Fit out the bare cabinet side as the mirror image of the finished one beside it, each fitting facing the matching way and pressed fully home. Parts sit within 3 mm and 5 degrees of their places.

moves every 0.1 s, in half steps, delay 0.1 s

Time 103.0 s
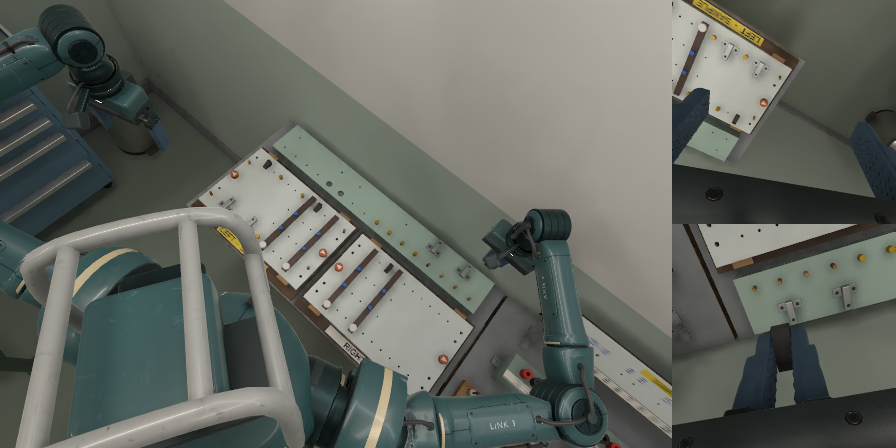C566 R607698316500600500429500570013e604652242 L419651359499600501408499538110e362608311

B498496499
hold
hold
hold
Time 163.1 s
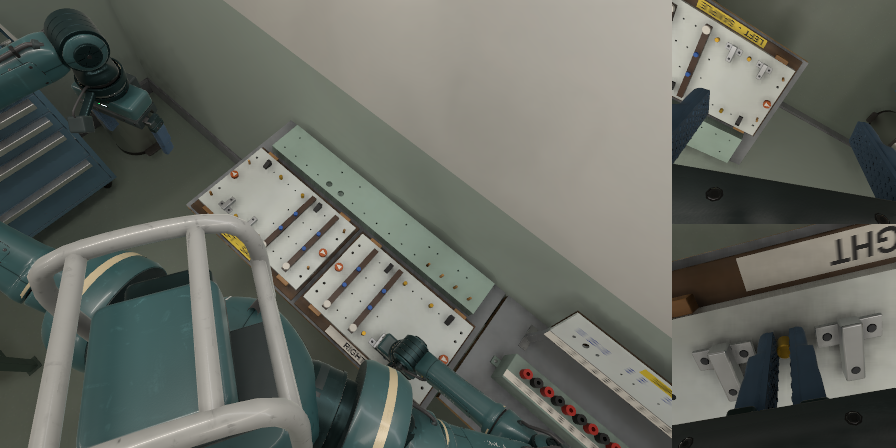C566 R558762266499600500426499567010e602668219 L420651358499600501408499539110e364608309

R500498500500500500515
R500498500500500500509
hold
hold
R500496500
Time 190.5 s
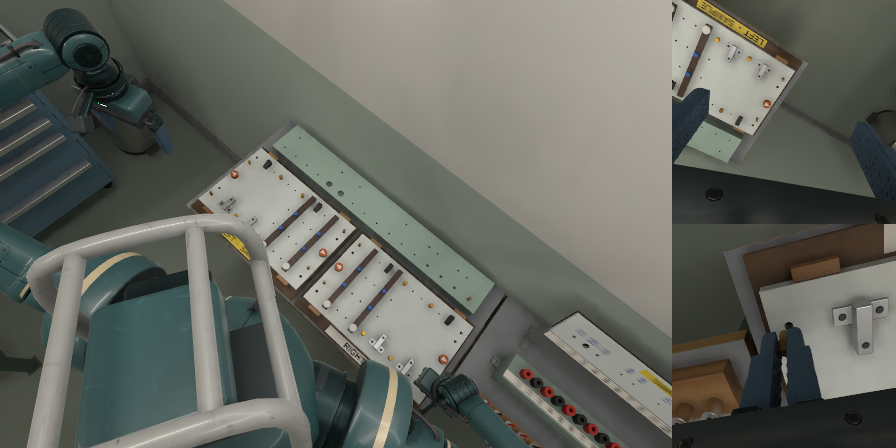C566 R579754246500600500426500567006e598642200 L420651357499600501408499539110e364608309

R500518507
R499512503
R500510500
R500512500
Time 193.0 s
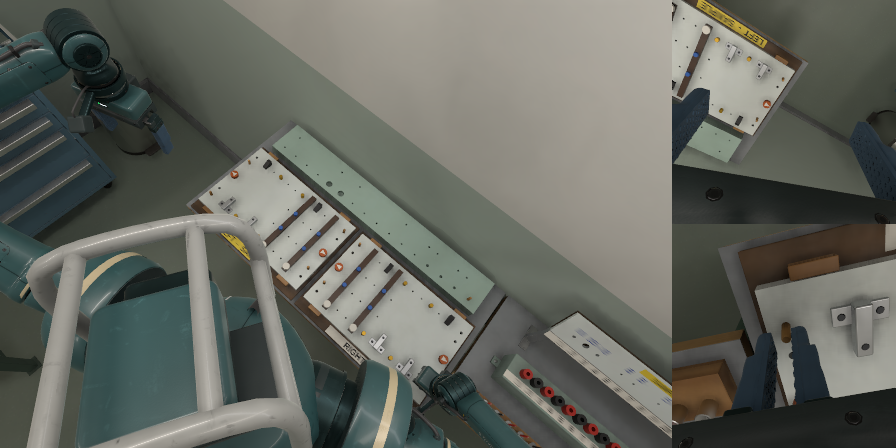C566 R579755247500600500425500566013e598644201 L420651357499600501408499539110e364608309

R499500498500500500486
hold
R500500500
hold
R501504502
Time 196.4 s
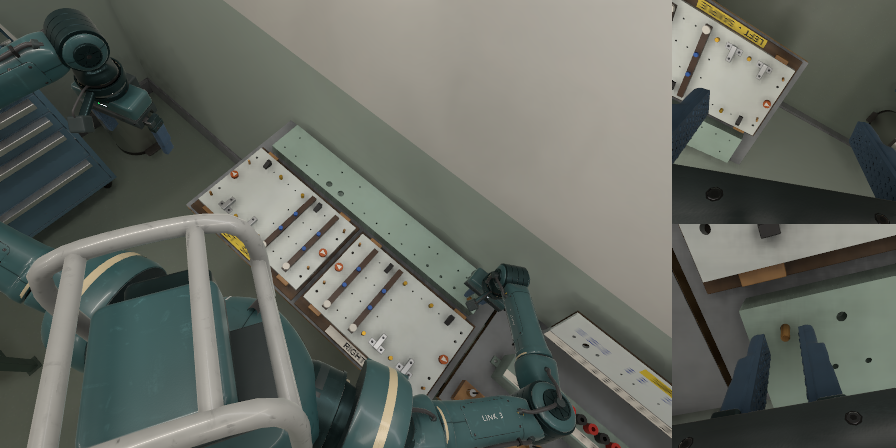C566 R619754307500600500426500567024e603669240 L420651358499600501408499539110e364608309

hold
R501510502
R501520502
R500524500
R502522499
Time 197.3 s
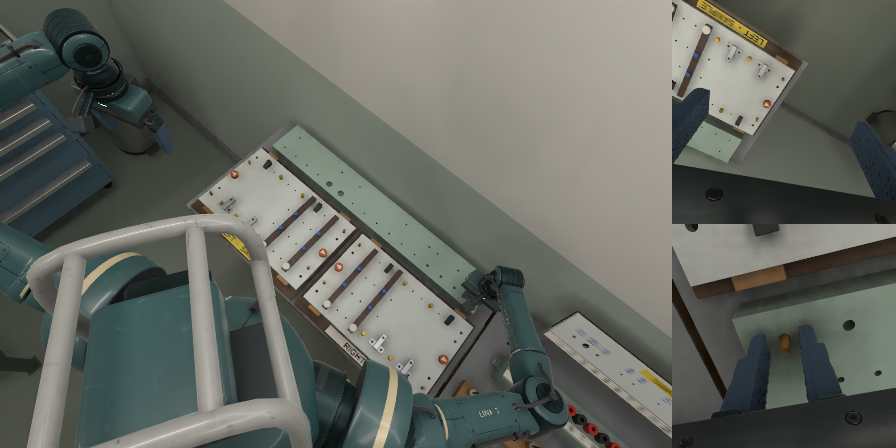C566 R619760307500600500426500567024e602672242 L420651357499600501408499539110e364608309

R500500500500500500476
hold
hold
hold
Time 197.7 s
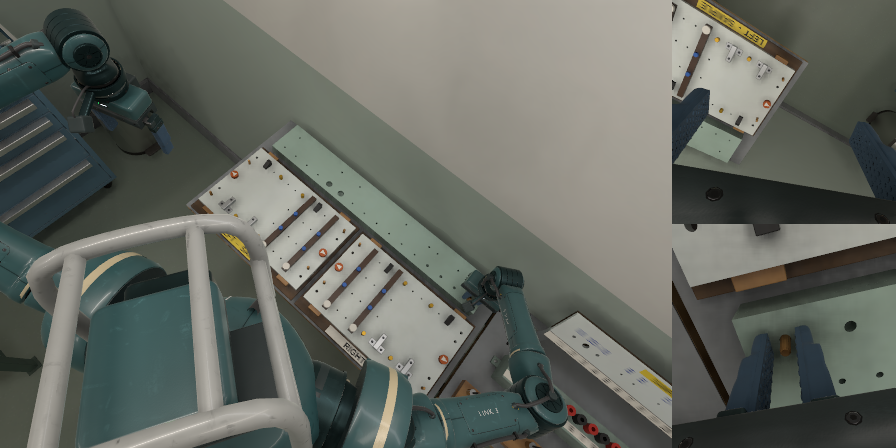C566 R619760307500600500426500567014e602672242 L420651357499600501408499539110e364608309

hold
hold
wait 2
R500478500
R497458492
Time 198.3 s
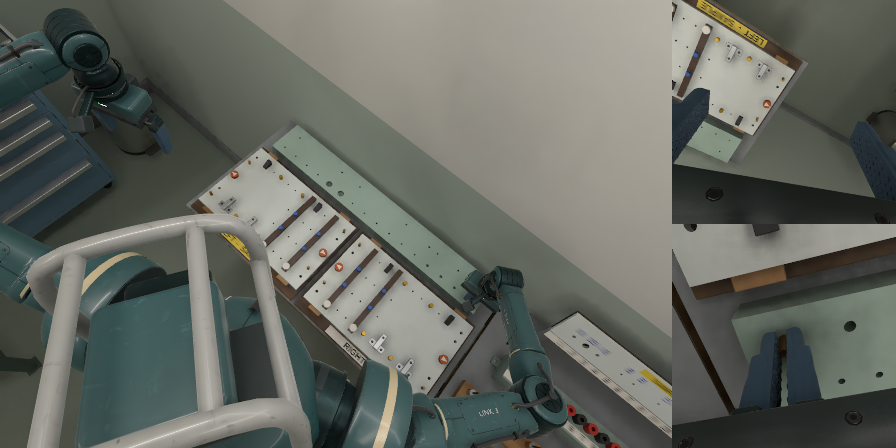C566 R619758307500600500425500567006e602671241 L420651358499600501408499539110e364608309

R486452466
R473460436
R463478414
R459494405
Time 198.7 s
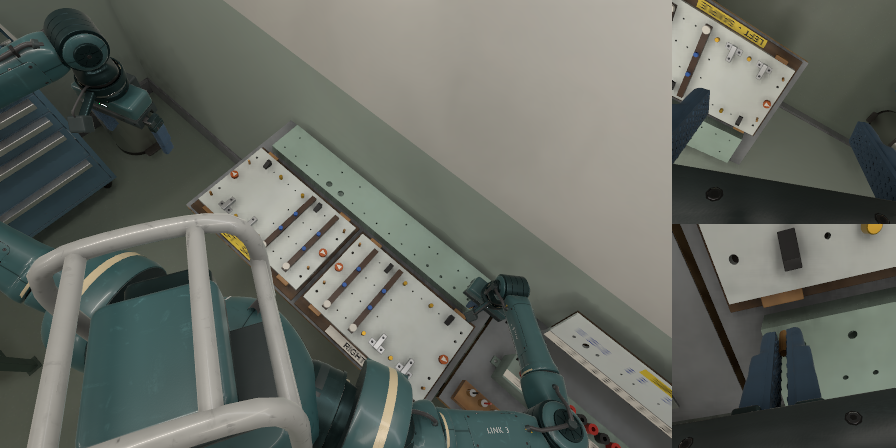C566 R615750298501600500426500567006e604666232 L420651358499600501408499539110e364608309

R460502409
R465506420
R476516444
R489522469
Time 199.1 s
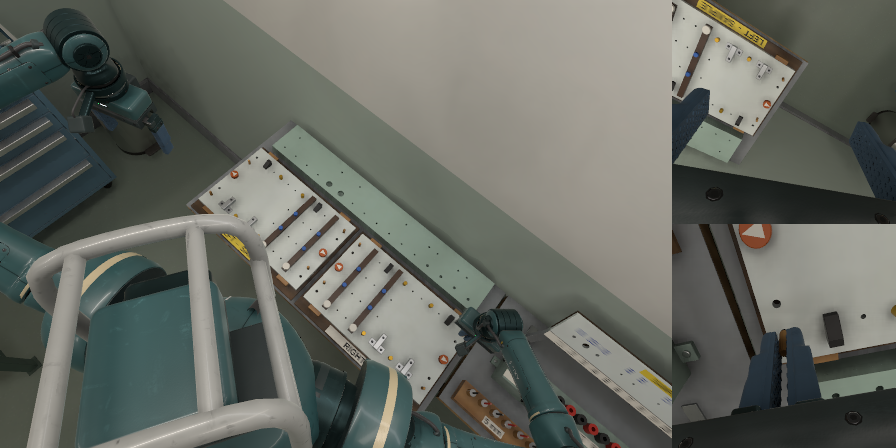C566 R607751279501600500426500567006e603658216 L420651357499600501408499539110e364608309

hold
R499506498
hold
hold
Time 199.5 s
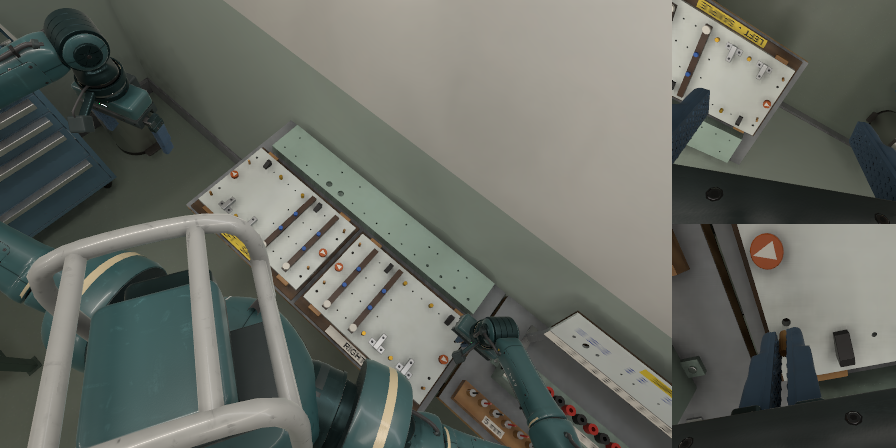C566 R606753277500600500426500567006e603657214 L420651358499600501408499539110e364608309

R499518503
R501534504
R499532503
R499518503
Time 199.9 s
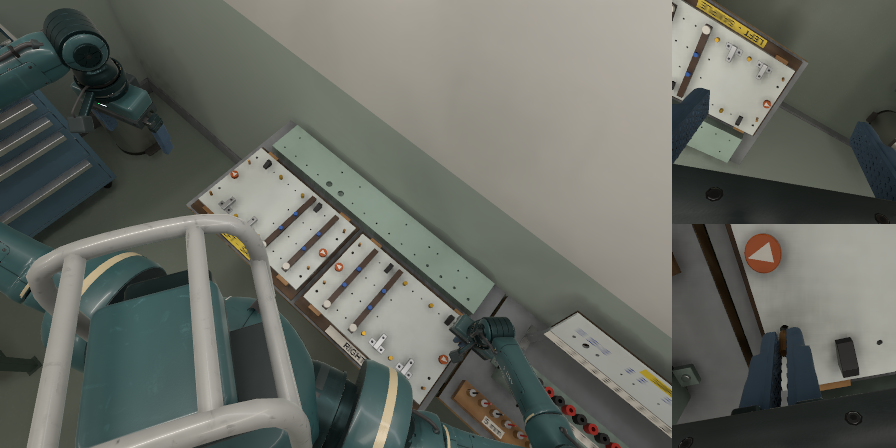C566 R606758278500600500426500567006e603659216 L420651358499600501408499539110e364608309

R500512500
R500510500
R500508500
R500510500
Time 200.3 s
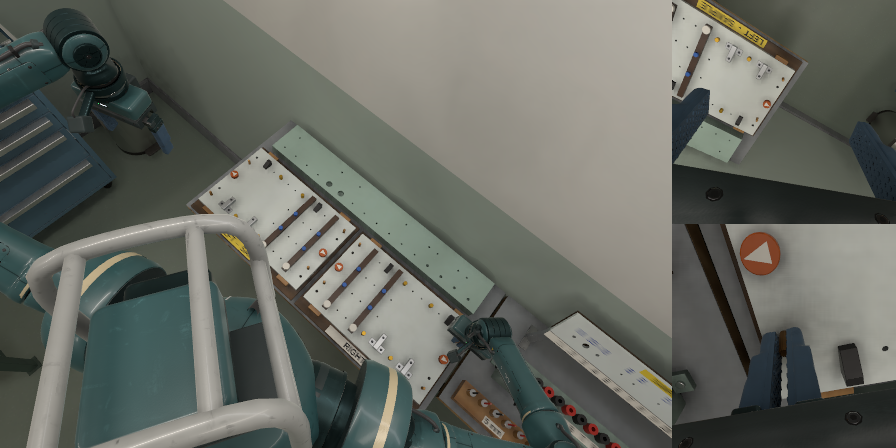C566 R606760278500600500426500567006e603660217 L420651357499600501408499539110e364608309

hold
hold
hold
R500504500500500500515
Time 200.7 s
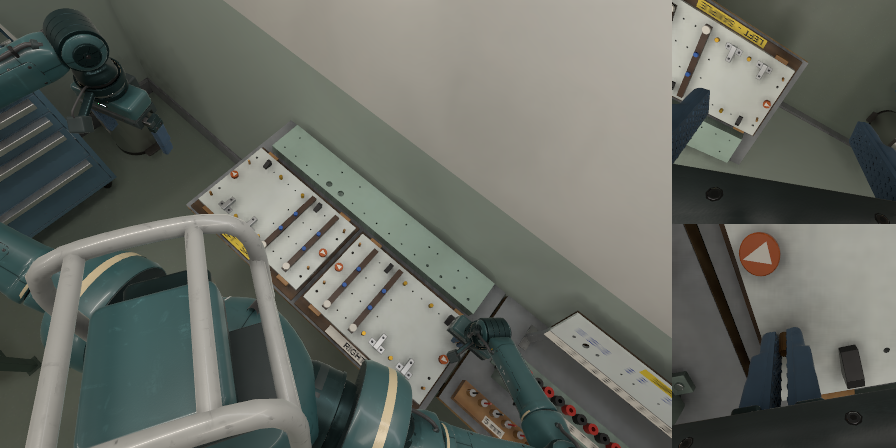C566 R606761278500600500426500567006e603661218 L420651357499600501408499539110e364608309

R500504500500500500507
R500502500
hold
R499492498
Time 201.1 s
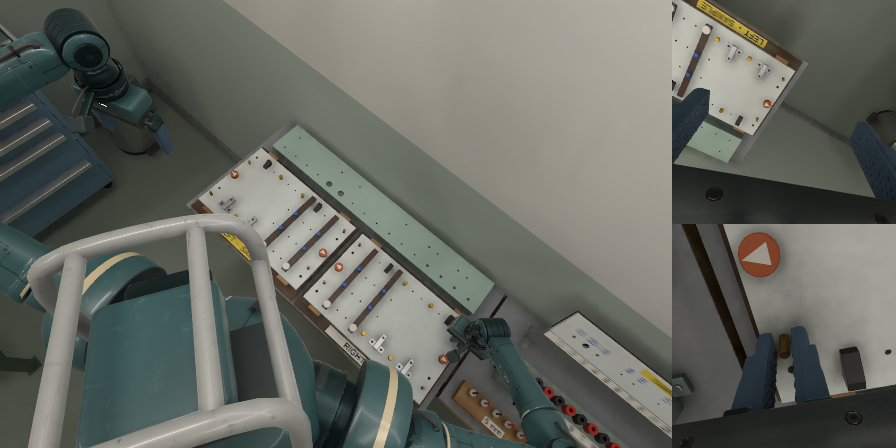C566 R606761278500600500426500567013e603661218 L420651358499600501408499539110e364608309

R499478498
R500472500
R500476500
R502486499
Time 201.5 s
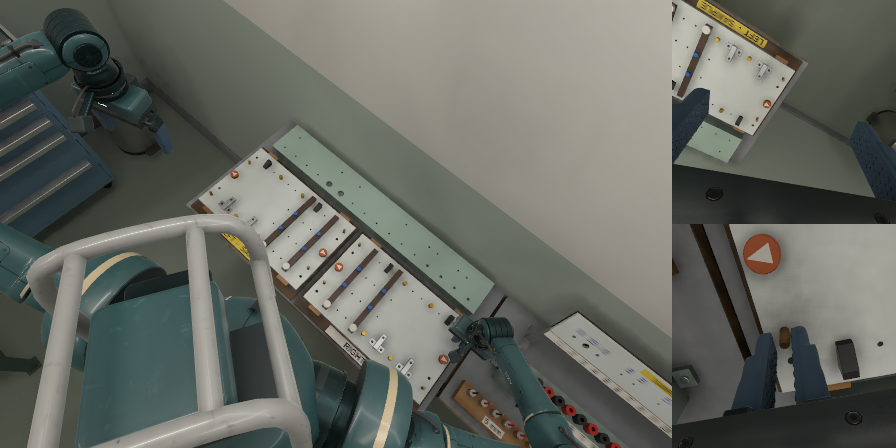C566 R606757277500600500426500567013e603659216 L420651357499600501408499539110e364608309

R500494500
hold
hold
R500500500500500500486
hold
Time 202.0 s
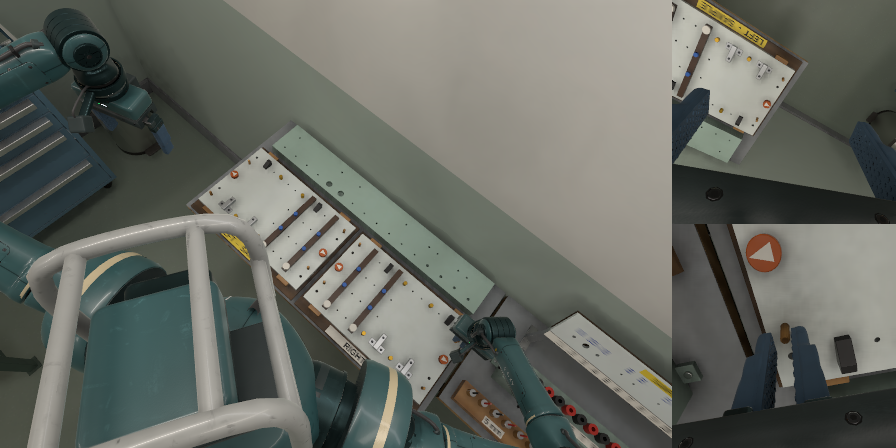C566 R606756277500600500426500567013e603658215 L420651357499600501408499539110e364608309

hold
hold
R500504500
R500512500
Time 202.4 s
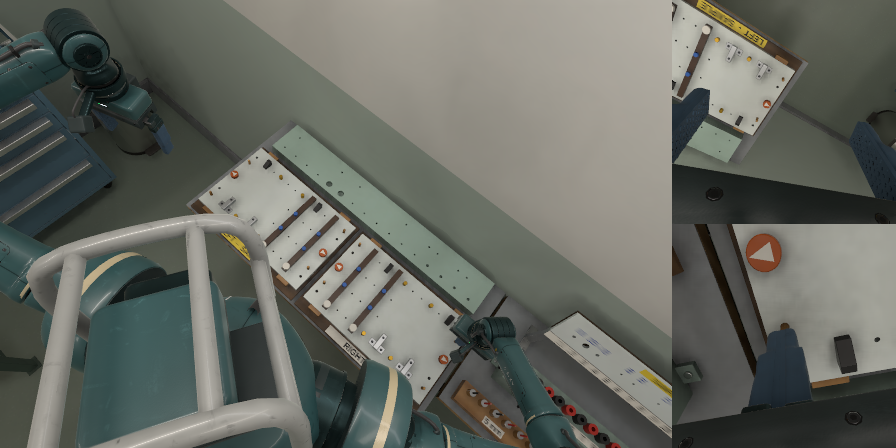C566 R606756277500600500426500567000e603658215 L420651357499600501408499539110e364608309

R500520500
R500522500
R499528496
R500532493
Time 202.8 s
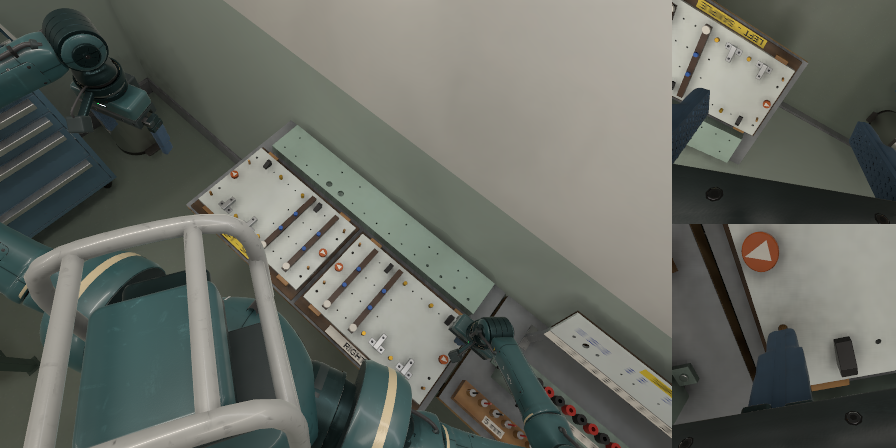C566 R606758278501600501426500567000e603659216 L420651357499600501408499539110e364608309

R500528493
hold
hold
hold
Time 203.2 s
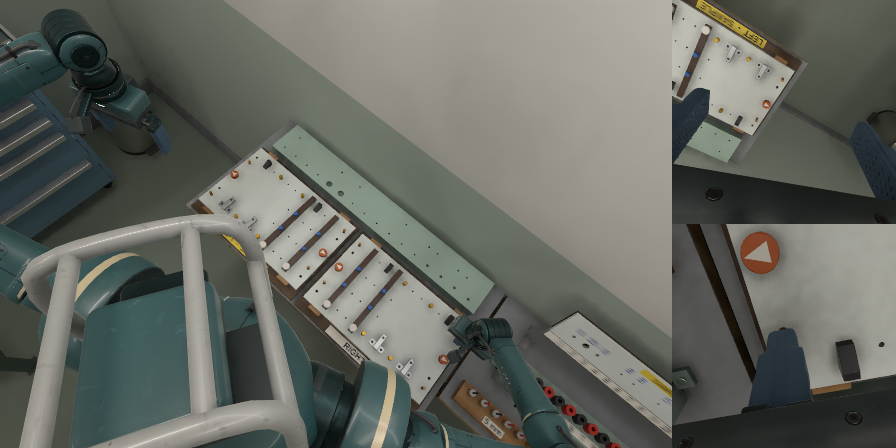C566 R606759278501600501426500567000e603660217 L420651357499600501408499539110e364608309

R499510496
R499492496
R499476498
R498456501500500500540
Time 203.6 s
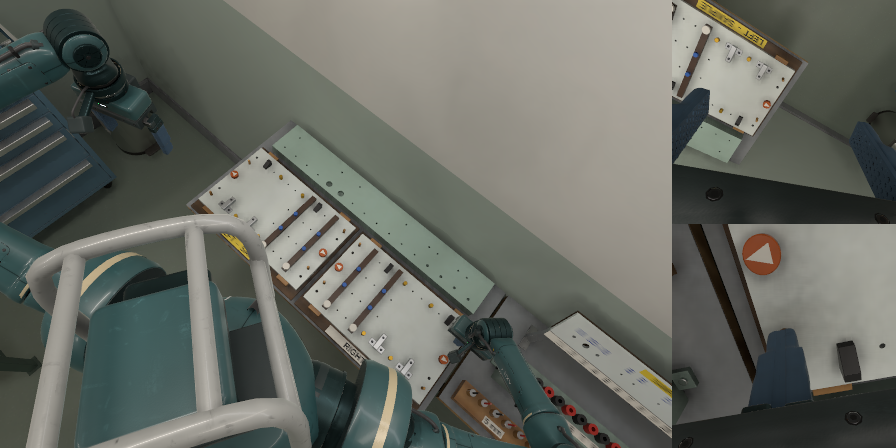C566 R606758277500600500426500567000e603659216 L420651358499600501408499539110e364608309

R494436499500500500540
R492420496500500500540
R486412490500500500540
R479412487
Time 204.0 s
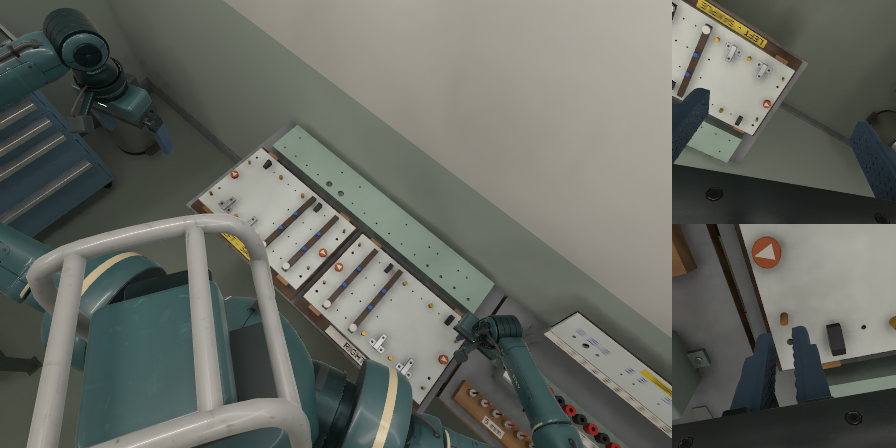C566 R605743277501600500426500567023e602651209 L420651358499600501408499539110e364608309

R478420489
R480432489
R484450491
R489468495
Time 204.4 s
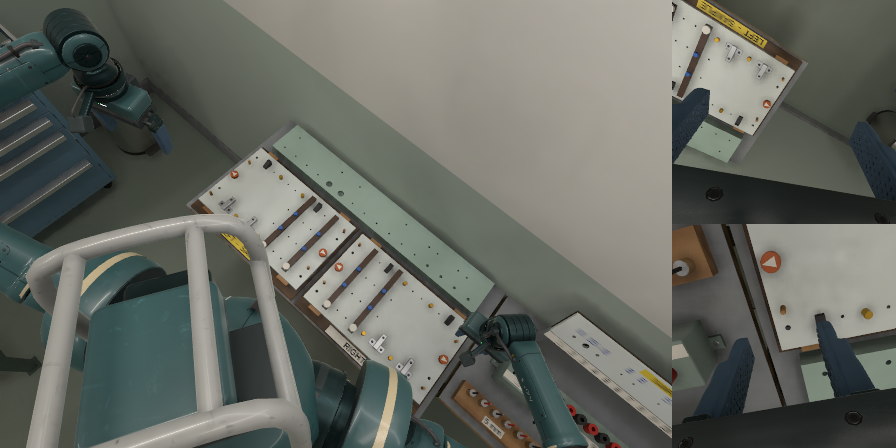C566 R600726274501600500426500567050e599646203 L420651357499600501408499539110e364608309

R496486498
hold
hold
R500500500
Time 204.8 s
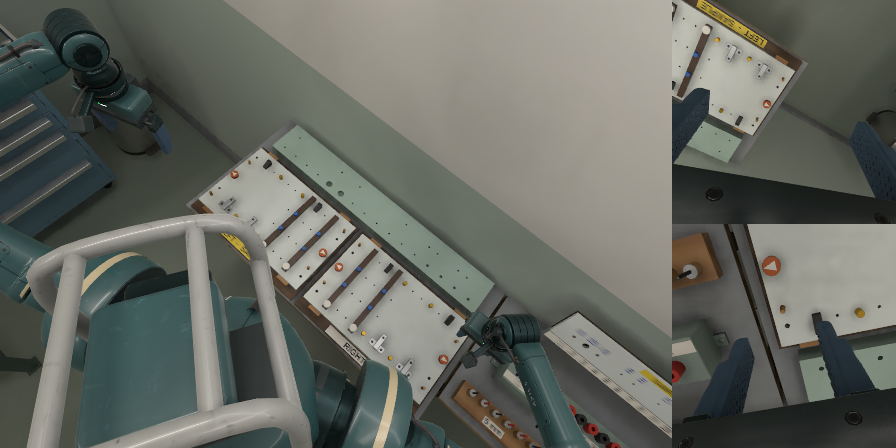C566 R599723274501600500425500567050e599645202 L420651357499600501408499539110e364608309

hold
hold
hold
hold
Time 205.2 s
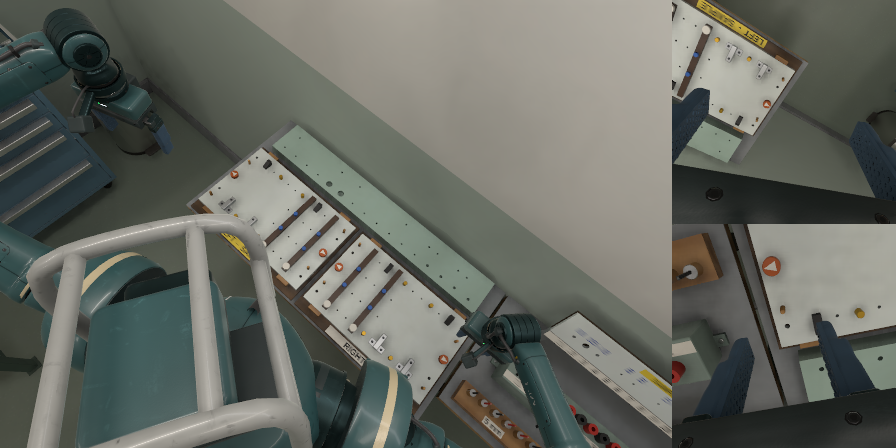C566 R599723274501600500425500567050e599645202 L420651357499600501408499539110e364608309

hold
hold
hold
hold
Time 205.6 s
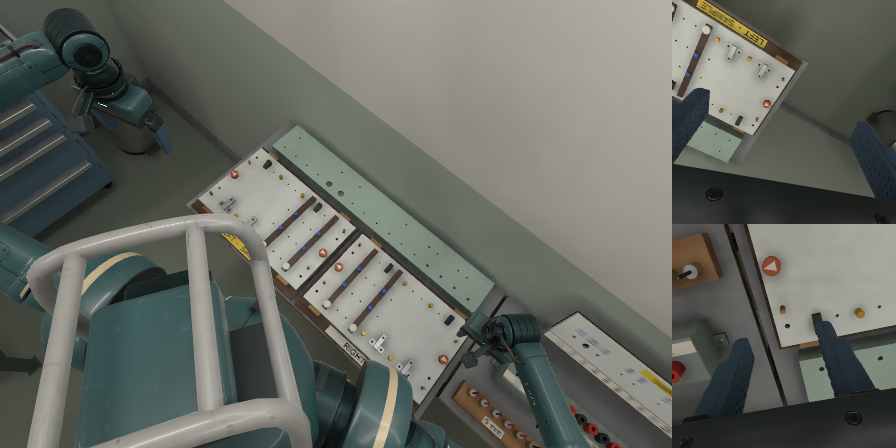C566 R599723274501600500425500567050e599645202 L420651357499600501408499539110e364608309

done
